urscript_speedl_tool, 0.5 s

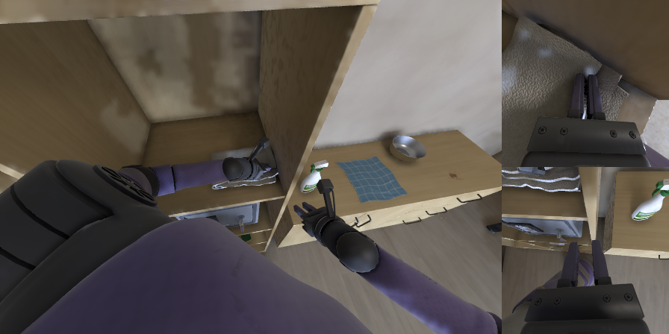R 141 447 172, -25 66 70, 94 0 34, 17. L 57 498 346, 63 62 47, 58 3 -82, 4. Head 35 55. Camera 1748, 0 82 57, 100 0 0

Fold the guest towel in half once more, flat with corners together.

speedl(in_tool([0.000, 0.000, 0.000, 0.00, 0.00, 0.00]), a=5) # right
rq_move(193) # right
speedl(in_tool([0.006, 0.001, -0.004, 0.00, 0.00, 0.00]), a=5) # left
rq_move(235) # left
set_head([0.00, 0.00])
